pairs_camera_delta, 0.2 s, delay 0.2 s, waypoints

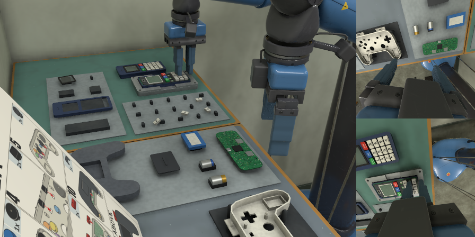R 15 -129 1021, -2 86 51, 95 -15 28, 19. L 155 17 631, -1 86 52, 8 -51 85, 94. Camera 448, 1 -86 -51

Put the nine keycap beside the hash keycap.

R: position x=+24 y=+30 z=-70 rotation rx=+0.2 ry=+0.2 rz=-0.4 grip=-3 | L: position x=+0 y=+0 z=+0
